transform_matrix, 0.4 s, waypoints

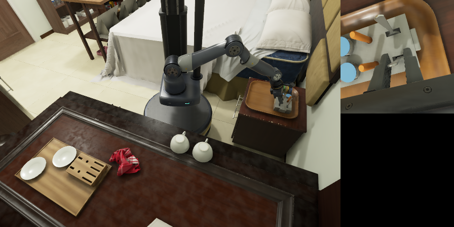R 106 722 84, 15 46 -87, 94 -35 -2, 22. Base. Camera 1013 107 996, -65 -11 -75, -8 99 -8
matrix: 0.315 0.937 0.151 0.106 0.814 -0.349 0.464 0.722 0.487 -0.023 -0.873 0.084; gripper: 0.022
base: 0.000 0.000 0.000

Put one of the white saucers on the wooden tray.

matrix: 0.315 0.937 0.151 0.107 0.814 -0.349 0.465 0.722 0.488 -0.024 -0.872 0.224
